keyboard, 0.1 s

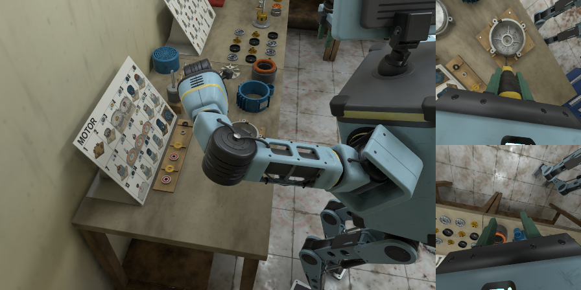R 415 697 1186, 0 100 0, 25 0 -97, 50. L 10 745 786, 27 95 15, 49 0 -87, 30. Base. Camera 927, 0 74 67, 100 -1 0

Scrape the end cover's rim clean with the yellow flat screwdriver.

L> d8 s7 q6 x30
